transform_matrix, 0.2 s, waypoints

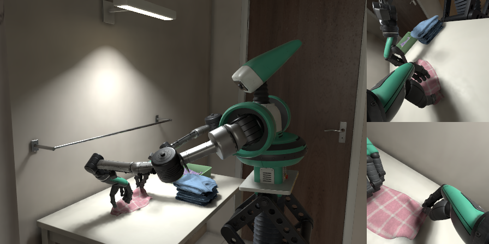R 565 63 878, 12 15 -98, 99 -5 11, 0, tips 16 41 124, 22 51 126, 7 50 126, -12 47 122, -28 49 109. L 537 250 867, 0 -5 -100, 34 94 -5, 48, tips 15 -15 124, 21 -78 125, 4 -78 125, -13 -78 121, -28 -80 109. Base. Camera -242 1321 1414, 42 -90 -15, -91 -42 1
right matrix: 0.037 0.993 0.116 0.565 0.988 -0.054 0.146 0.063 0.151 0.109 -0.982 0.878; gripper: 0.000; thumb: 0.016 0.041 0.124; index: 0.022 0.051 0.126; middle: 0.007 0.050 0.126; ring: -0.012 0.047 0.122; little: -0.028 0.049 0.109
left matrix: -0.941 0.337 -0.004 0.537 0.337 0.940 -0.051 0.250 -0.014 -0.049 -0.999 0.867; gripper: 0.048; thumb: 0.015 -0.015 0.124; index: 0.021 -0.078 0.125; middle: 0.004 -0.078 0.125; ring: -0.013 -0.078 0.121; little: -0.028 -0.080 0.109
base: 0.000 0.000 0.000

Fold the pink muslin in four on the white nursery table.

right matrix: 0.037 0.993 0.116 0.565 0.988 -0.054 0.146 0.063 0.151 0.110 -0.982 0.878; thumb: 0.020 0.079 0.102; index: 0.019 0.029 0.114; middle: 0.005 0.038 0.119
left matrix: -0.939 0.345 -0.009 0.535 0.345 0.938 -0.040 0.249 -0.005 -0.040 -0.999 0.860; thumb: 0.014 -0.015 0.124; ring: -0.012 -0.079 0.121
